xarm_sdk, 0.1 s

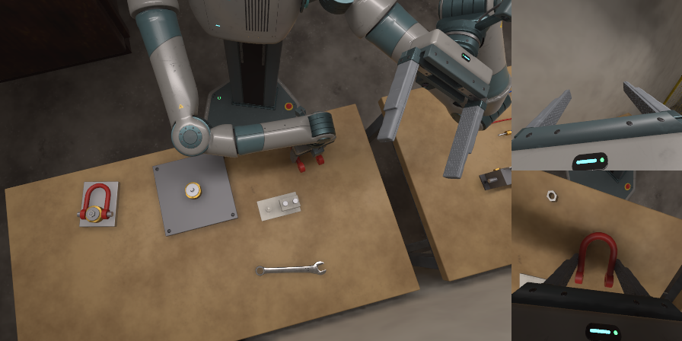R 374 248 904, 0 0 -100, -50 87 0, 85. L 533 344 1518, 97 -23 -7, -19 -90 40, 128. Camera 694 118 1976, -22 -3 -98, -13 99 0
right.set_servo_cartesian([374.5, 247.6, 904.5, -179.9, 0.0, -150.2])
right.set_gripper_position(567)
left.set_servo_cartesian([533.4, 343.7, 1517.8, 100.2, -65.9, 67.1])
left.set_gripper_position(850)

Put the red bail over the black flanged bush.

right.set_servo_cartesian([382.8, 224.3, 960.4, -179.8, -0.1, -150.7])
right.set_gripper_position(500)
left.set_servo_cartesian([532.8, 343.3, 1517.9, 100.1, -66.0, 67.3])
